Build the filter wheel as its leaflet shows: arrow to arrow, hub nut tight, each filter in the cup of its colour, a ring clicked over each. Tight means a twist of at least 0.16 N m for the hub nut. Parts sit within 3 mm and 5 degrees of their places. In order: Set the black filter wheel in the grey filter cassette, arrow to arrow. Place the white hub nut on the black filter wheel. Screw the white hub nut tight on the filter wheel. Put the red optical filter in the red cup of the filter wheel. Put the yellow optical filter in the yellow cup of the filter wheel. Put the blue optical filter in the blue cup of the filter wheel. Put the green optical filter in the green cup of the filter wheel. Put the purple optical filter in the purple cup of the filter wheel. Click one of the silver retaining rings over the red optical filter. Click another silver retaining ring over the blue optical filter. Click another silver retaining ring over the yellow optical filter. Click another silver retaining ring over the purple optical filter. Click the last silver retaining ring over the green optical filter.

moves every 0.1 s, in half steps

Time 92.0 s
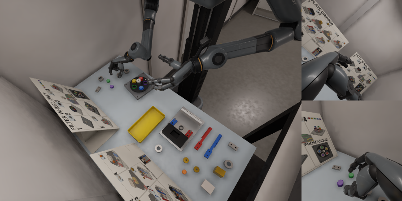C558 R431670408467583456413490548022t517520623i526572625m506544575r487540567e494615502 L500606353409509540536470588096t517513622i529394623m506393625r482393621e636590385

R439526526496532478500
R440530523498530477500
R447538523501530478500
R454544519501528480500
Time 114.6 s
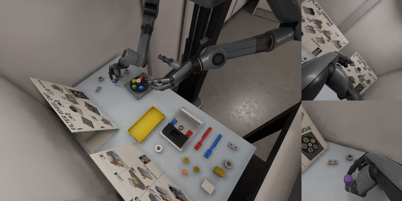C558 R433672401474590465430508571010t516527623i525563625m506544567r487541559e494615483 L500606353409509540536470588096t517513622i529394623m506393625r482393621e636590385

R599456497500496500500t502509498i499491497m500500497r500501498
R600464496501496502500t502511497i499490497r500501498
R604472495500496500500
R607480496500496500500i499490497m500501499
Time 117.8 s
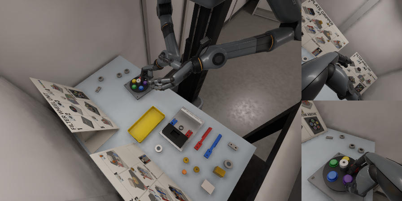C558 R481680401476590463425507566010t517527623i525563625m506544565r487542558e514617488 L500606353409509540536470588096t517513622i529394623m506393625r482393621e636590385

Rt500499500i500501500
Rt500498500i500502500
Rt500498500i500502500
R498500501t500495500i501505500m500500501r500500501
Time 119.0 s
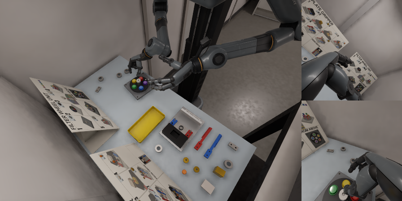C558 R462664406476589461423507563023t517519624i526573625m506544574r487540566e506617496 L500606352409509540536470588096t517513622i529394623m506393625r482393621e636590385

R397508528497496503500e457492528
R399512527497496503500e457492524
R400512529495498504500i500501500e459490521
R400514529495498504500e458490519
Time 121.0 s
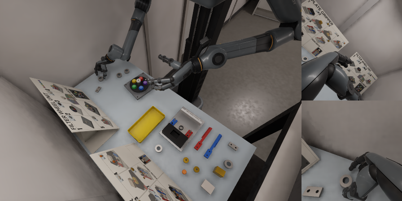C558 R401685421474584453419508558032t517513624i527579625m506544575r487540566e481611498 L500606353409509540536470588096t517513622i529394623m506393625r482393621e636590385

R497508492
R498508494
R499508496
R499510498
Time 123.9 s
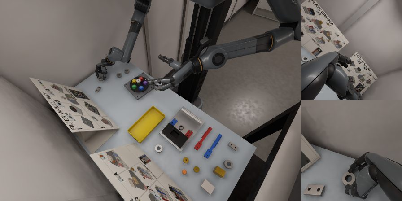C558 R400687419474584453419508558018t515522623i526569625m506544570r487540562e481611495 L500606352409509540536470588096t517513622i529394623m506393625r482393621e636590385

R537452495500496500500t504516497m500500497r500500497
R564448490500492500500
R583456489500490500500m500500497r500501497
R593468486500488500500e536506540
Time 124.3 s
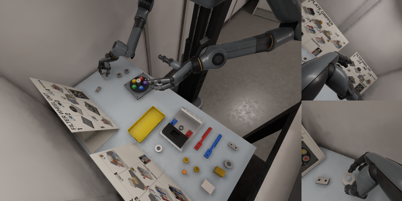C558 R412677418476584451417508555018t515522623i526569625m506544567r487541559e487612504 L500606353409509540536470588096t517513622i529394623m506393625r482393621e636590385

R598476484500488500500t505517496m500500497e534504535
R599480486500488500500m500501498r500501499e536504530
R597480487500488500500e539504526
R597478487500488500500e538504523
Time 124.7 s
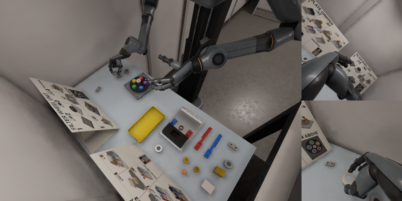C558 R433672415480584450412507547019t516522623i526569625m506545564r487542557e494613511 L500606352409509540536470588096t517513622i529394623m506393625r482393621e636589385

R599478486500488500500e536504519
R599480486500488500500e536502517
R599486486500488500500e534502513
R596494485500490500500e533502509
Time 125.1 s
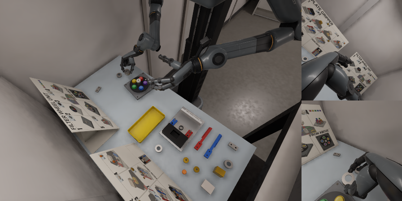C558 R455667413484584448408507539019t517522623i526569625m506545564r487542557e502614515 L500606353409509540536470588096t517513622i529394623m506393625r482393621e636590385

R591512487498490501500e531502504
R581528488498492501500e527502499
R553536494e517504494
R525536498e506502494
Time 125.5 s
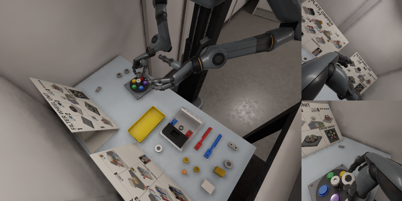C558 R472672411486584447406507535019t517522623i526569625m506545564r487542557e508614514 L500606353409509540536470588096t517513622i529394623m506393625r482393621e636590385

R506524500
hold
R498502501
hold
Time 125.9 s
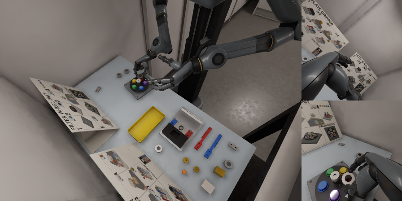C558 R473675410487584447406507534019t517522623i526569625m506545564r487542557e508614514 L500606352409509540536470588096t517513622i529394623m506393625r482393621e636590385

hold
R500504500
R499508498
R499510498
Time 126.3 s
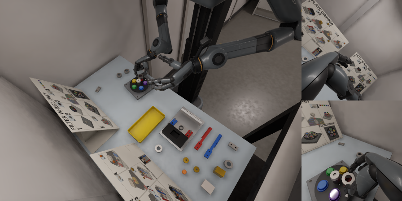C558 R473676410487584447406507534019t517522623i526569625m506545564r487542557e508615513 L500606352409509540536470588096t517513622i529394623m506393625r482393621e636590385

R500510500
R500510500
R500510500
R500510500
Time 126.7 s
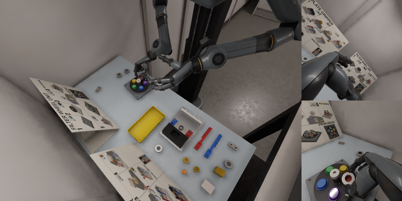C558 R473678410487584447406507534019t517522623i526569625m506545564r487542557e508615513 L500606353409509540536470588096t517513622i529394623m506393625r482393621e636590385

R500510500
R499510503
R498510501
R500512500
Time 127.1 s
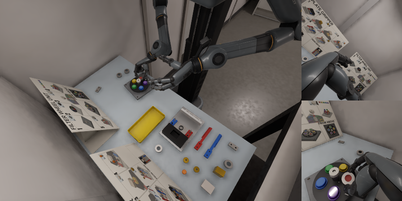C558 R473680410487584447406507534019t517522623i526569625m506545564r487542557e508615512 L500606353409509540536470588096t517513622i529394623m506393625r482393621e636589385

R500514500
R498516501
R497500499500500500500
hold
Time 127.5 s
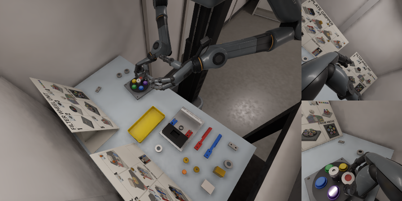C558 R473680410487583446406507534019t518522623i526569625m506545564r487542557e508615512 L500606353409509540536470588096t517513622i529394623m506393625r482393621e636590385

hold
hold
hold
R500504500
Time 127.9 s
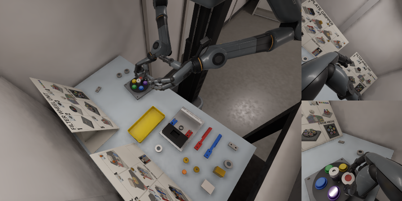C558 R473680410487583446406507534019t517522623i526569625m506545564r487542557e508615512 L500606353409509540536470588096t517513622i529394623m506393625r482393621e636590385

Rt502516497r500501500
R500502500502498499500t501508499i499492498
R500502500500496500500t500499500i500501500r500499500
Rr500499500
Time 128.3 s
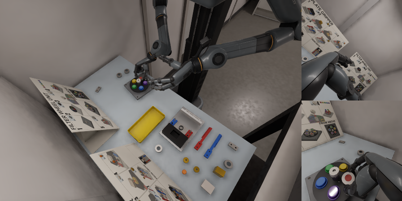C558 R473680410487583446406507532021t517521623i526571625m506545564r487542557e508615513 L500606353409509540536470588096t517513622i529394623m506393625r482393621e636590385

Rt500498500i500501500
R500502500t500498500i500502500
Rt500497500i500503500
R500488500t500495500i501506500m500499504r500499504
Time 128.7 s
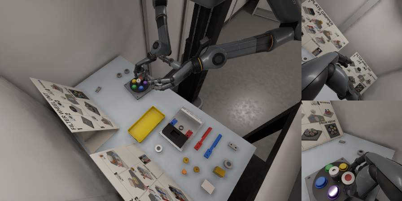C558 R473680410488583446406507532024t517518623i526573625m506545564r487542557e508615513 L500606352409509540536470588096t517513622i529394623m506393625r482393621e636590385

R500468500t500494500m500498507r500499505
R487448505503500503500t499497500i500503500m500498507r500500507
R467436514508498510500t499500500m500500506r500500506
R444448522514496516500t500499500i500502500m500501505r500499505e472492516
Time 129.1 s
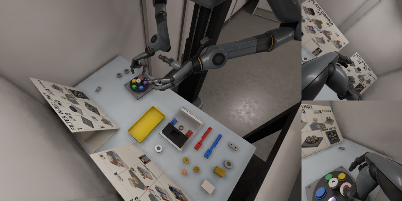C558 R468669412484585449405501532029t516515623i526577625m506543572r487541565e507614516 L500606352409509540536470588096t517513622i529394623m506393625r482393621e636590385

R423476529520496520500e457492509
R413500531526494518500
R413514531529492511500i500501500
R421518528532490501500
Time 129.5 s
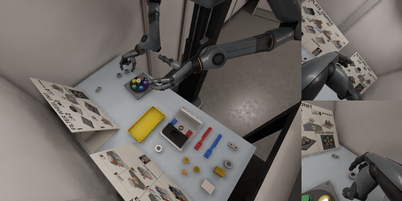C558 R449670419477591465404485525032t517514623i526579625m506544575r487540567e498612517 L500606353409509540536470588096t517513622i529394623m506393625r482393621e636589385

R434520523531490493500
R443520518531492487500
R447522517530494483500e458494477
R453526512529494481500
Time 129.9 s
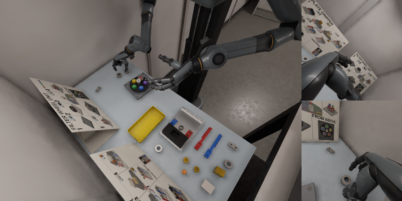C558 R437675424488598486402490516032t517514623i526579625m506544575r487540567e490611513 L500606353409509540536470588096t517513622i529394623m506393625r482393621e636589385

R457530511527492480500
R469534509522494484500
R481538507514496491500
R493528505
